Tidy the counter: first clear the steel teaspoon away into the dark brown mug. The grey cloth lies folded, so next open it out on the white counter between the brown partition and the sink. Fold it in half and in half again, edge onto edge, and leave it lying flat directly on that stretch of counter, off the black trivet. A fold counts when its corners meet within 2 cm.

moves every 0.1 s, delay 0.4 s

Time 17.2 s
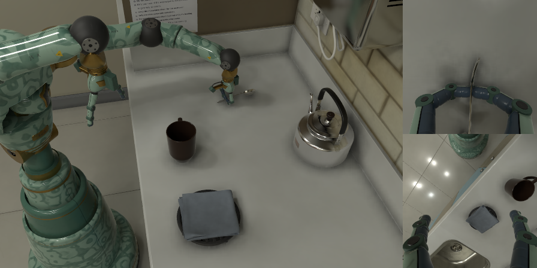C547 R451636399500600500554500584083t500450596i500549597e390609389 L520717494500600500456500590000t500507582i500497582e460660510

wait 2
L498495499
L498490499
L498485500
L497482500
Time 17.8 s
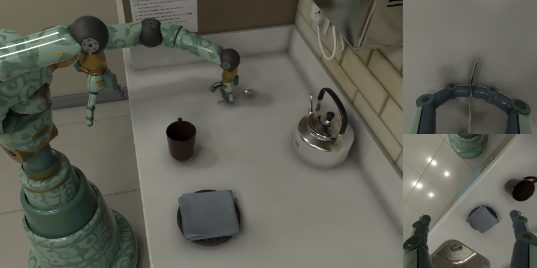C547 R451636399500600500554500584083t500450596i500549597e391609389 L520717494500600500456500590000t500506583i500497583e460661510

L497476500
L498473500501499500500
L498480499
L498492499500500500500
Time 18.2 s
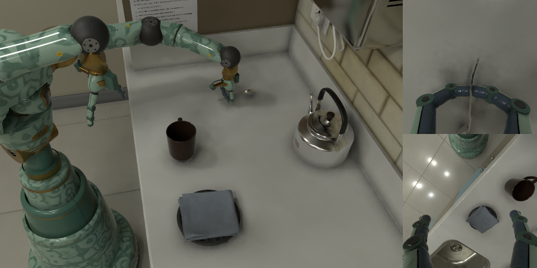C547 R452636399500600500554500584083t500450596i500549597e390609389 L521714494500600500456500590000t500506583i500497583e460659510

L498498500
hold
L497497499500502500500
L496492495501512500500
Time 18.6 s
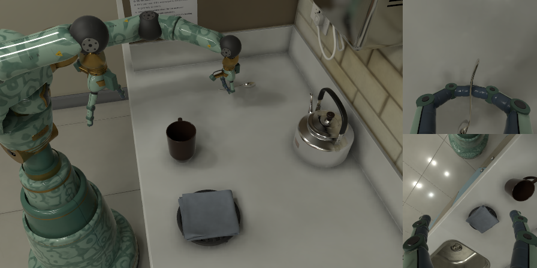C547 R451636399500600500554500584083t500450596i500549597e390609389 L520705494500600501455500589000t500506583i500497583e459655511

L495487490502524501500
L494484488502530501500
L493483488502530501500
L493483489502530501500
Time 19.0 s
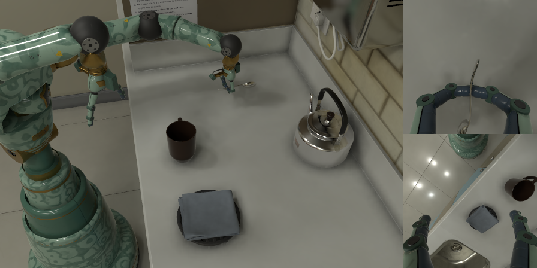C547 R451636399500600500554500584083t500450596i500549597e390609389 L520705494500600500456500590000t500506583i500497583e459655512

L493484488502531502500
L494484488502530502500
L493484488502530501500
L493483487502530501500
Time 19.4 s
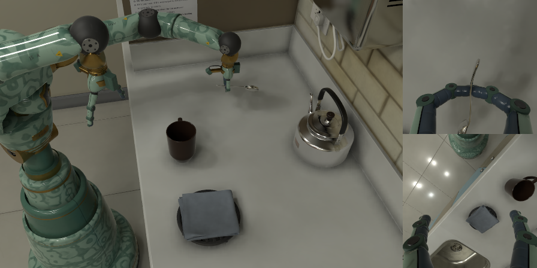C547 R451636399500600500554500584083t500450596i500549597e390609389 L519699490499600503494497600000t500506583i500497583e459653511

L492483487502530502500
L492483486502530502500
L492483486503530501500
L491483485506530501500
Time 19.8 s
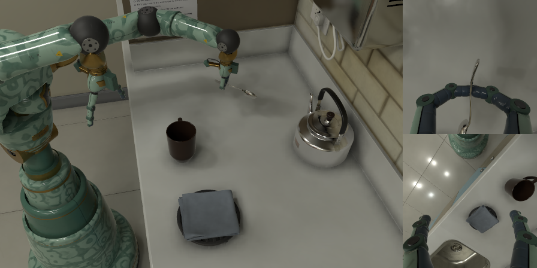C547 R452636399500600500554500584083t500450596i500549597e390609389 L517693485499600506538494592000t500506583i500497583e460650510

L490483484510529501500e502488486
L490483483512528500500
L490482482512527500500
L489483482513527500500
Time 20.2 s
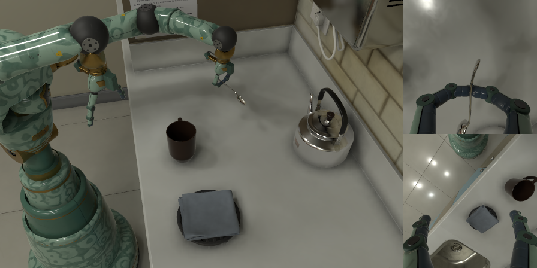C547 R451636399500600500554500584083t500450596i500549597e390609389 L514685478501599511578492563000t500506583i500497583e460647507

L489483482513527500500t500494495i500509495
L488483481513527500500
L488483480513527500500
L488483480512528500500e498485486
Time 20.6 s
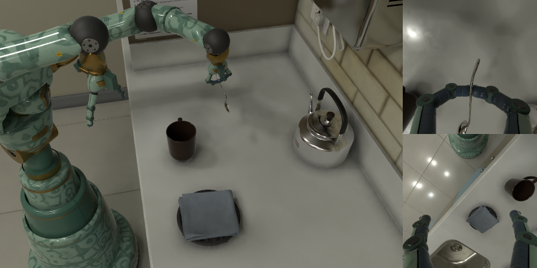C547 R451636399500600500554500584083t500450596i500549597e390609389 L511678471508596527596486524000t500506583i500497583e460642502

L488484481512528500500e496482488
L487485481513527499500e496485488
L487487481513527499500
L487489481512526496500
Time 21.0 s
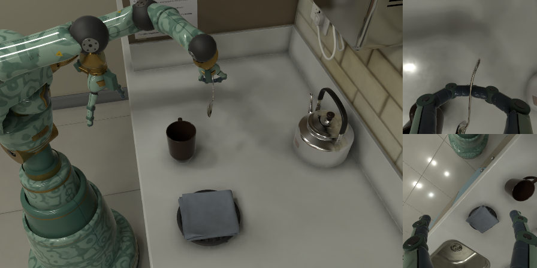C547 R451636399500600500554500584083t500450596i500549597e390609389 L508672464519591538598485486000t500506583i500497584e460638498

L487491481511525491500
L487493481509525487500
L487494481508525485500
L487496481509525485500
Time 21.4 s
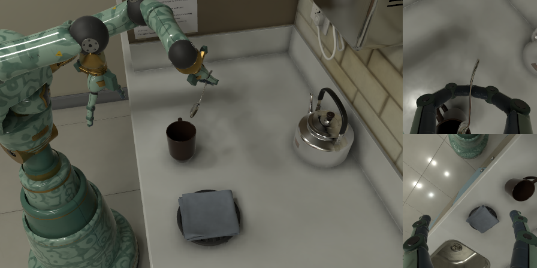C547 R451636399500600500554500584083t500450596i500549597e391609389 L503666456536583543584492446000t500506583i500497584e459632494

L487497481509524485500
L487498481508524484500
L486499481508525484500
L487499482509525485500
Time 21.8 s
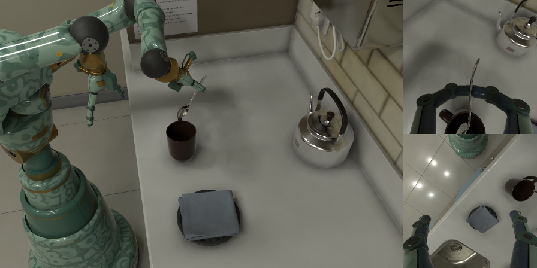C547 R451636399500600500554500584083t500450596i500549597e391609389 L499663448564568536556490418000t500506583i500497584e457629494

L488498483508523486500
L492498489505514491500
L496499496
hold
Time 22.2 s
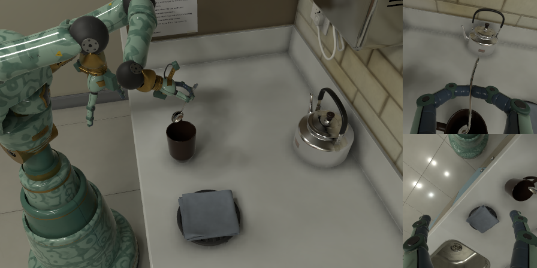C547 R451636399500600500554500584083t500450596i500549597e391609389 L494662438589544512516494402000t500506583i500497584e457628494

L499499500500500500500
L499501500500501499500
L499511499500503494500
L499523498499505490500
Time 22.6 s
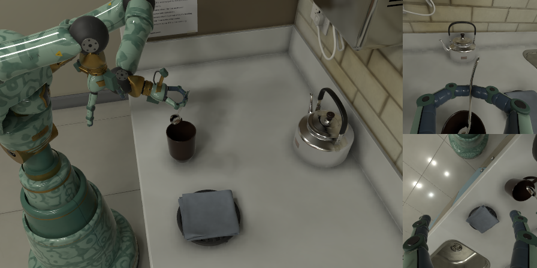C547 R451636399500600500554500584083t500450596i500549597e391609389 L492661434594534499499500400000t500506583i500497584e457628494

L498531499499507492500
L498534500500507497500
L498533500500506500500
L499530500500505500500
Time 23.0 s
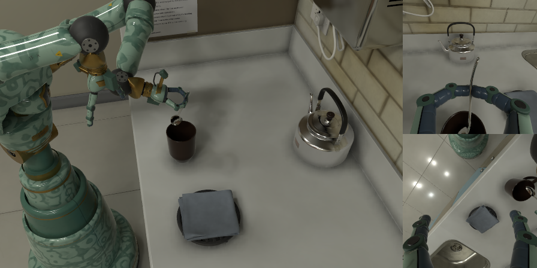C547 R451636399500600500554500584083t500450596i500549597e391609389 L492665434596529496496500400000t500506583i500497584e458631493

L499525500
L499520500e503508491
L498516500e502505490
L498512500e502505493
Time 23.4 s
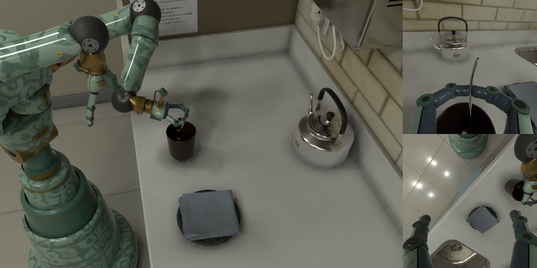C547 R451636399500600500554500584083t500450596i500549597e391609389 L492677433596524488488500401000t500506583i500497584e460636493

L499507500e501503495
hold
L498499500
hold
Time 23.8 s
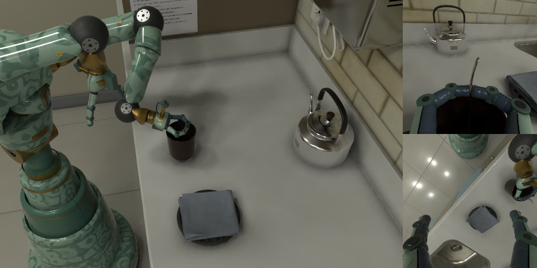C547 R451636399500600500554500584083t500450596i500549597e390609389 L492687433596524486485500401000t500506583i500497584e462641490

Lt500496497i500507495
L499499500t500498499i500503499
Lt500501500i500499500
Lt500503500i500497500
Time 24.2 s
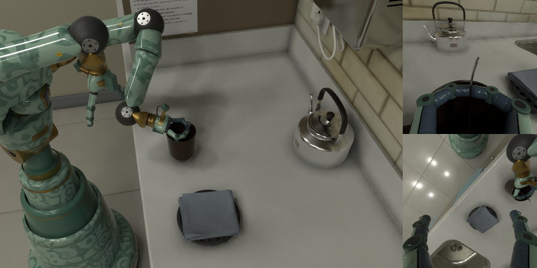C547 R451636399500600500554500584083t500450596i500549597e391609389 L492689433596524486485500401000t500506583i500497584e462641489

Lt500505500i500495500
Lt500514501i500484500
Lt500511501i500486501
Lt500506500i500490500
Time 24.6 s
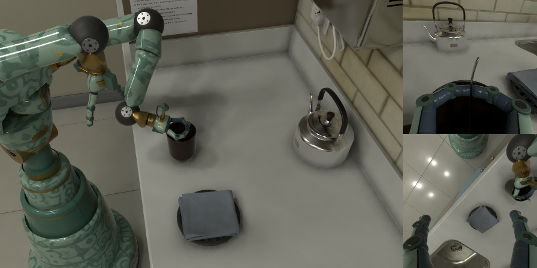C547 R451636399500600500554500584083t500450596i500549597e391609389 L492689433596524486485500401000t500507584i500497584e462641489

Lt500501500
Li500499500
hold
hold
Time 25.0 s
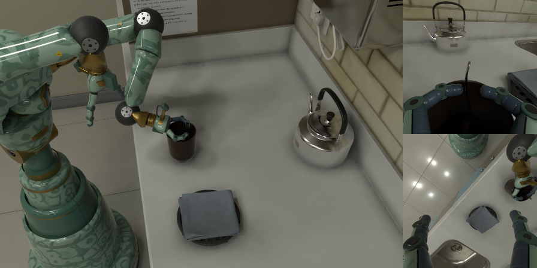C547 R451636399500600500554500584083t500450596i500549597e391609389 L492689433596524486485500401022t500518585i500485585e462641489

L497498500
L490491501501501504500
L484484503502502509500
L484483504503504511500
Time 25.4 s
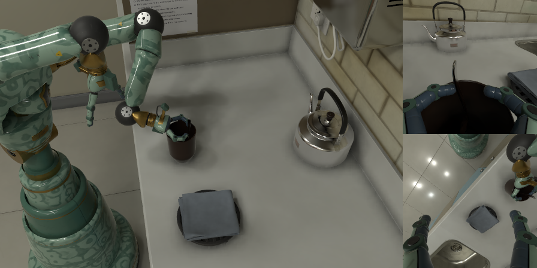C547 R451636399500600500554500584083t500450596i500549597e391609389 L492689433596524486485500401026t500519585i500482585e462641489

L487486504504505512500e495492520
L491490504506508512500e496499524
L495494504507510513500e496503526
L497495504507511513500e496506527
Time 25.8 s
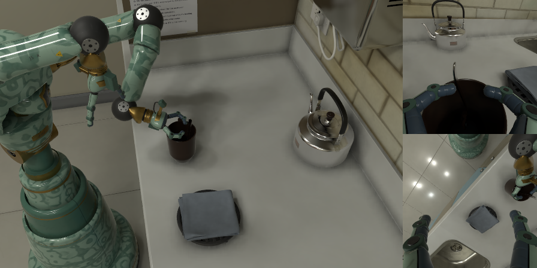C547 R451636399500600500554500584083t500450596i500549597e391609389 L488685434593532484483500401026t500519585i500482585e461637494

L497495505508511513500
L496495505508512513500
L496495504507512513500
L497495503507511513500
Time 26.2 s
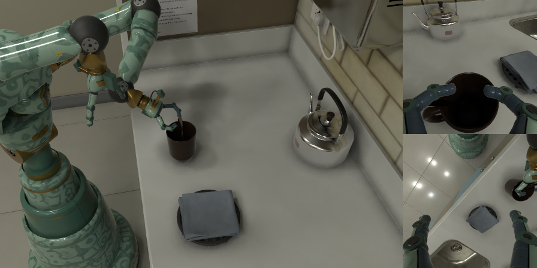C547 R451636399500600500554500584083t500450596i500549597e391609389 L485682435585548478473504404026t500519585i500482585e459637502

L497495503508511512500
L497495504508511512500
L497495504508511513500
L497495504507511513500
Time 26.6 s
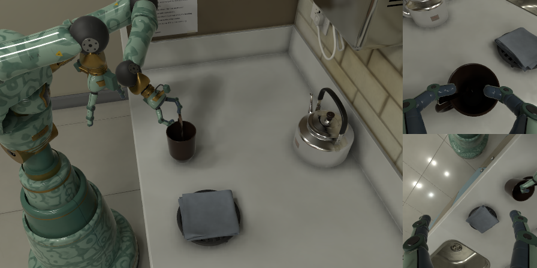C547 R451636399500600500554500584083t500450596i500549597e391609389 L484680437567568470454507412026t500519585i500482585e455637512

L497495504507511513500
L496495504508512513500
L496496503507511512500e501495494
L497497501504507508500
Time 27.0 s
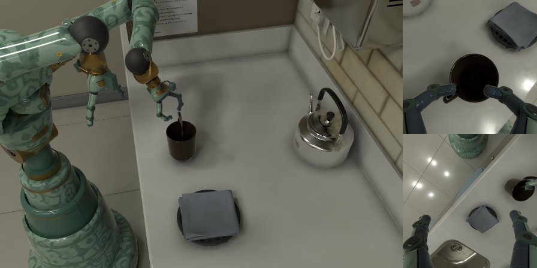C547 R451636399500600500554500584083t500450596i500549597e391609389 L483679439547583469439506421026t500519585i500482585e454636515

hold
hold
hold
hold
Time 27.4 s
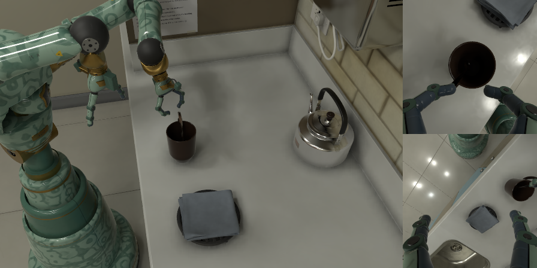C547 R451636399500600500554500584083t500450596i500549597e391609389 L482677440527592471427500432026t500519585i500482585e454634514

L498500500
L499500500
hold
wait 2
Lt500502502i500498502
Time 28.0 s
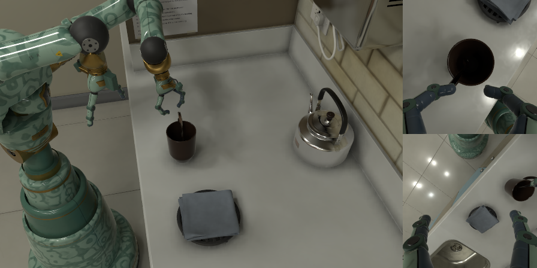C547 R451636399500600500554500584083t500450596i500549597e391609389 L482677440525593472426500433026t500519585i500482585e454634514

Lt500514507i500485508
Lt500536507i500464507
Lt500548496i500454498
Lt500541487i500461489
Li500476486
hold
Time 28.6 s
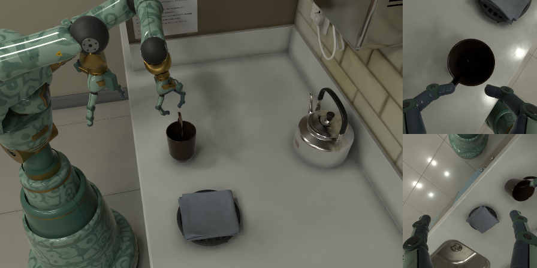C547 R451636399500600500554500584083t500450596i500549597e391609389 L482677441525593472426500433033t500522587i500478588e454634514

hold
hold
L501503498504505502500t500489510i500510508
L503507495509511505500t500496504i500505505
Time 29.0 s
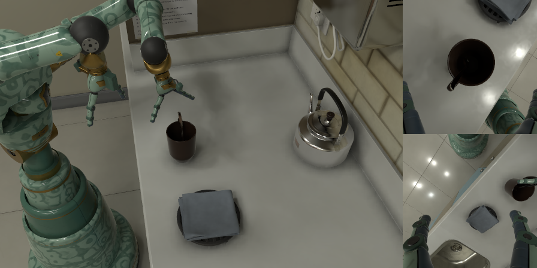C547 R451636399500600500554500584083t500450596i500549597e391609389 L482677441525593472426500433083t500572580i500430583e454634514

L504509493510513506500t500499501i500502502
L504509494510513506500t500498502i500501501
L504509494510513505500t500494505i500509506
L504509494510513505500t500499500i500498497
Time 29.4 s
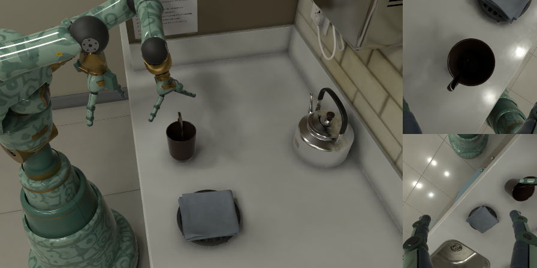C547 R451636399500600500554500584083t500450596i500549597e391609389 L482678440523593473424500435083t500571581i500429582e454634513

L503510494509512505500t500494504i500504502
L502512495508511505500t500495503i500503501
L501515497507508503500t500498501i500502501
L500518498505505502500t500496502i500504502
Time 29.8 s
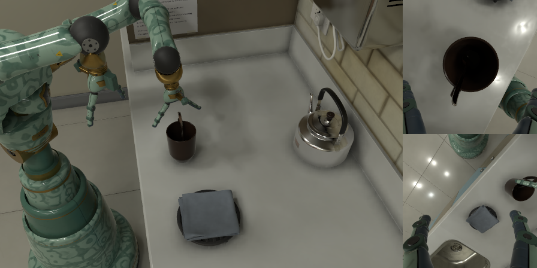C547 R451636399500600500554500584083t500450596i500549597e391609389 L484682438511598484413501451083t500566586i500435588e458634504

L499519498504504501500t500492504i500513506
L499518498504504501500t500497502i500502501
L499511499t500492504i500515506
L499504500501501500500t500503499i500495498
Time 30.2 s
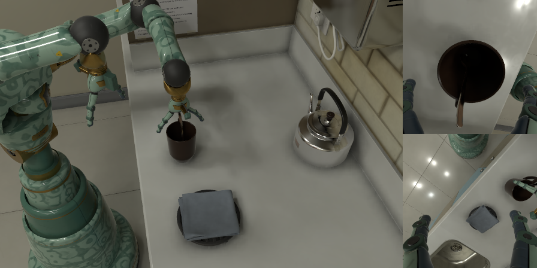C547 R451636399500600500554500584083t500450596i500549597e390609389 L486688436502600495406500465083t500561589i500440590e460636496

L498500500
Lt500497503i500510502
Lt500487504i500511503
Lt500485504
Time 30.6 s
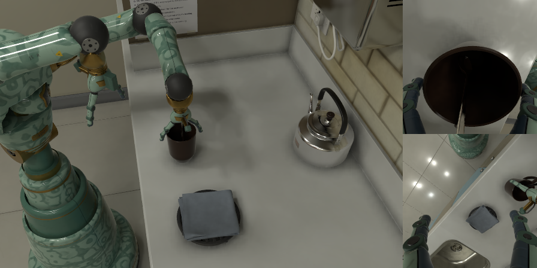C547 R451636399500600500554500584083t500450596i500549597e390609389 L486695436500600500405500470083t500555593i500449595e461639493

Lt500496502i500504502
Lt500492504i500523504
Lt500481505i500542499
Lt500469504i500551492
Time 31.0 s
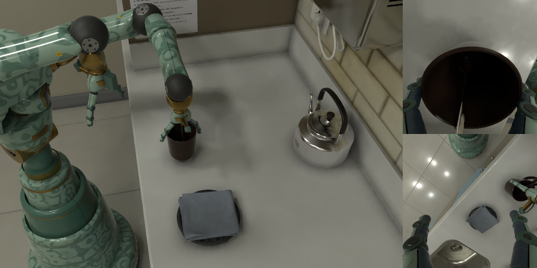C547 R451636399500600500554500584083t500450596i500549597e390609389 L486695436500600501405500470083t500553594i500453596e461639492

Lt500468503i500547492
hold
Lt500473503i500547493
hold
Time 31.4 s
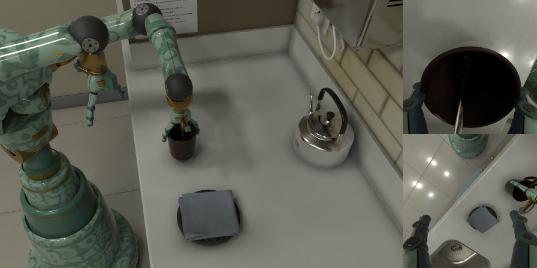C547 R451636399500600500554500584083t500450596i500549597e390609389 L486695436500600500405500470081t500549596i500457597e461639492

L499499500
L500491501
L503483503e498493499
L507480508e497492502
L512482514
L519488524
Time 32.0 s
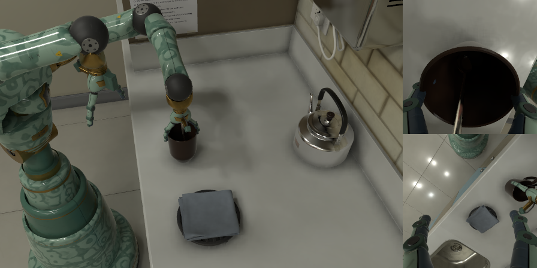C547 R451636399500600500554500584083t500450596i500549597e391609389 L486695436500600501405500470077t500545597i500457596e461639492

L526493532
L529496537
L530497538
L528497538
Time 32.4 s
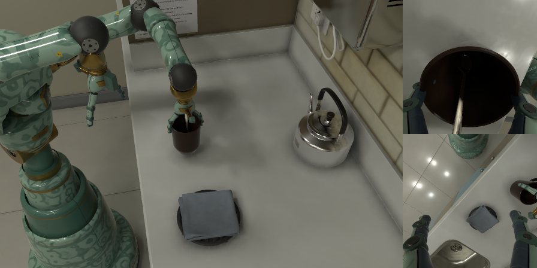C547 R451636399500600500554500584083t500450596i500549597e391609389 L490689439500600501405500470077t500545597i500457596e460636494

L527497537t500475503i500548493
L524497538e500503504
L521497539
L517498540
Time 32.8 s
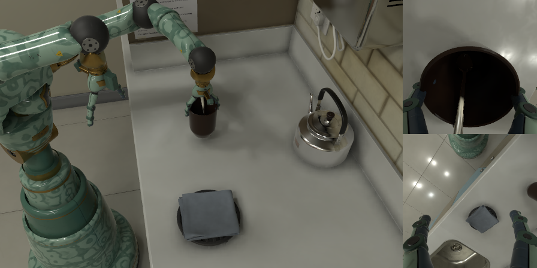C547 R452636399500600500554500584083t500450596i500549597e391609389 L502687454500600500405500470077t500545597i500457596e460639501

L513500541
L509501541
L506501541i500549492
L503501542
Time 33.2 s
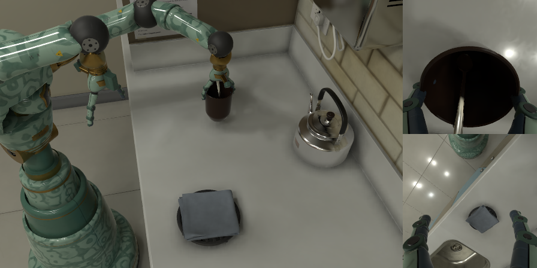C547 R451636399500600500554500584083t500450596i500549597e390609389 L514686473500600500405500470077t500545597i500458596e459642506

L501502543
L500503544
L499503543
L498505536
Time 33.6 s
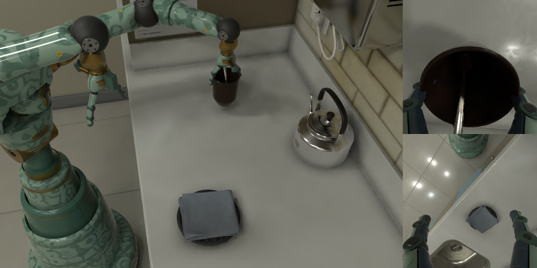C547 R451636399500600500554500584083t500450596i500549597e390609389 L518687488500600500405500470077t500545597i500458596e458644511

L498507527
L498510515
L498512505
L498511500
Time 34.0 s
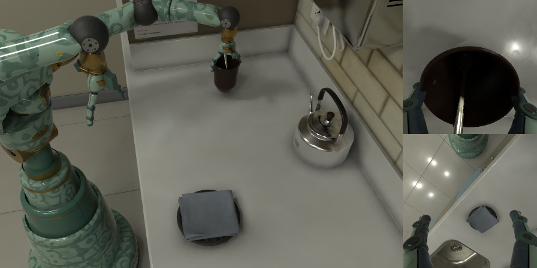C547 R451636399500600500554500584083t500450596i500549597e390609389 L519689507500600500405500470077t500545597i500458596e456646517

L498506499
L497502499
hold
Lt500476503i500550492
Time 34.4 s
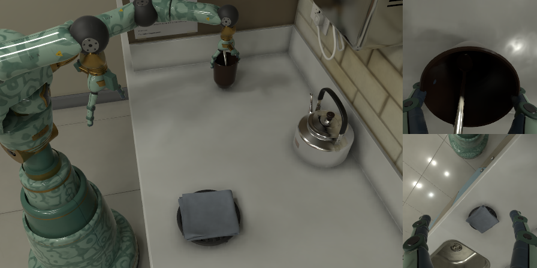C547 R451636399500600500554500584083t500450596i500549597e390609389 L519694515500600500405500470077t500545597i500458596e455649519

hold
Lt500479503i500546494
Lt500481504i500543497
Lt500490503i500525503
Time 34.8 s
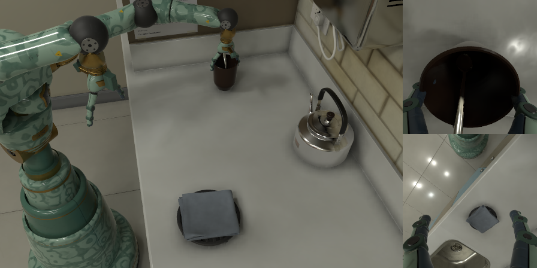C547 R451636399500600500554500584083t500450596i500549597e391609389 L519695515501600500405501470077t500545596i500458596e455649519

Lt500499502i500505504
Lt500502501i500494501
Lt500502500i500495500
Lt500499501
Lt500497501
Li500504502
R498500500t500504500i500494500 L498498499t500496502i500505502
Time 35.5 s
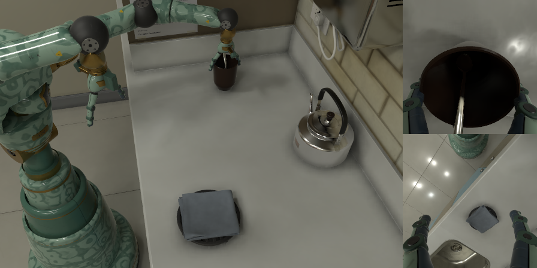C547 R451636399500600500554500584083t500450596i500549597e391609389 L519695515500600500405500470083t500552595i500448595e455649519

R498505500t500512500i500488500 L498487499t500496502
R498510499 L498474497500499500500t500492503i500512504
R498513498500499499500t500510499i500490499 L498469493500497500500t500481504i500528505
R500513497500498498500t500507500i500489500 L497473487499492500500t500470502i500544499
R503513496500496496500t500506500i500489500 L497481477498482500500t500502498i500498498
R505513494499495494500t500505500i500488500 L496489469497473501500t500502496i500495496
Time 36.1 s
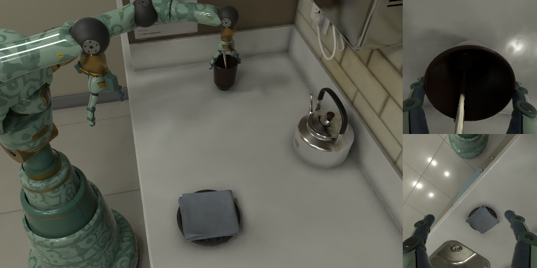C547 R452638399500600500554500584068t500460597i500539597e390609388 L519690514500600500405500470083t500548597i500453597e455648519

R506514493499494493500t500505500i500488500 L496493464497469501500t500506497i500497497
R506514492499493493500t500506500i500488500 L495495463497468500500t500495498i500503497
R506514492499493493500t500507500i500495500e500505493 L495495462496468500500t500491499i500508498
R506513492499493493500t500508500i500494500 L495495462496468501500t500489499i500511499
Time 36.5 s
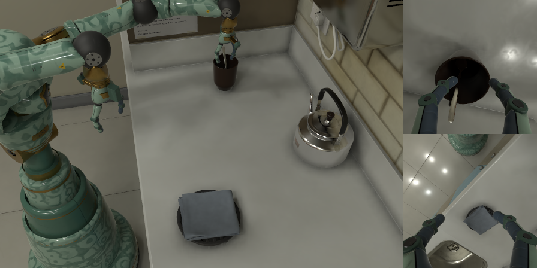C547 R453644398505600499549498587048t500468597i500527597e389611384 L519682505500600498415498448054t500536598i500471600e456644516

R506513493499493493500t500512500 L495495462496468501500t500490500i500510500
R506514492499493493500t500504499i500491497 L495495461497468501500t500493500i500505500
R506514492499493493500t500516494i500475488 L495496461497468500500t500493500i500503500
R506514493499493493500t500505499i500493498 L493498460496468501500t500487497i500519493
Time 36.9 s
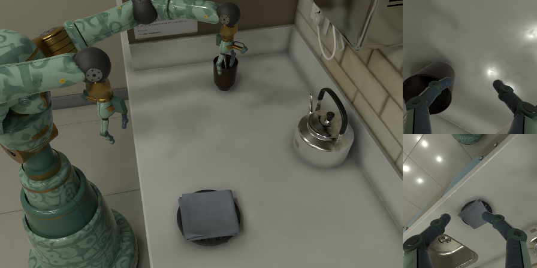C547 R457650395515599499540495592031t500475597i500518597e388613380 L518681489501600493447494415039t500528596i500478596e457643512

R506514493499494494500t500515495i500485493 L492500459496468502500t500496500i500502500e503495482
R506514493499494494500t500496503i500514506 L490501457496468503500t500493498i500510497e504495479
R506514493499494494500 L489503456495470505500t500502502i500492503e505497476
R505514493498495494500 L488505455494471507500t500501501i500494502e505498473
